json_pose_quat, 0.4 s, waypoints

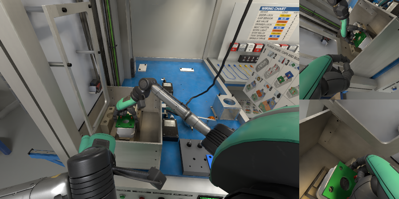R 530 -239 960, 0 0 -100, 61 79 0, 58, tips 15 -5 125, 15 93 125, 6 44 74, -10 41 66, -22 39 59. L 319 -63 1072, 26 24 -93, -83 54 -9, 0, tips 33 -78 95, 29 -110 122, 5 -40 64, -10 -37 59, -22 -38 54. Base. Head -36 36. Camera 83 -51 1437, 65 -47 -60, -58 -81 2
{"right": {"position": [0.530, -0.239, 0.960], "rotation": [0.002, 0.324, 0.946, 0.002], "gripper": 0.058, "thumb": [0.015, -0.005, 0.125], "index": [0.015, 0.093, 0.125], "middle": [0.006, 0.044, 0.074], "ring": [-0.010, 0.041, 0.066], "little": [-0.022, 0.039, 0.059]}, "left": {"position": [0.319, -0.063, 1.072], "rotation": [0.177, -0.476, 0.861, 0.043], "gripper": 0.000, "thumb": [0.033, -0.078, 0.095], "index": [0.029, -0.110, 0.122], "middle": [0.005, -0.040, 0.064], "ring": [-0.010, -0.037, 0.059], "little": [-0.022, -0.038, 0.054]}, "base": [0.000, 0.000, 0.000], "head": [-0.621, 0.620]}

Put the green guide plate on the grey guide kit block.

{"right": {"gripper": 0.040, "thumb": [0.016, 0.015, 0.126], "index": [0.016, 0.074, 0.126], "middle": [0.006, 0.044, 0.070], "ring": [-0.010, 0.041, 0.061], "little": [-0.021, 0.039, 0.056]}, "left": {"index": [0.029, -0.109, 0.121], "ring": [-0.009, -0.038, 0.060]}}
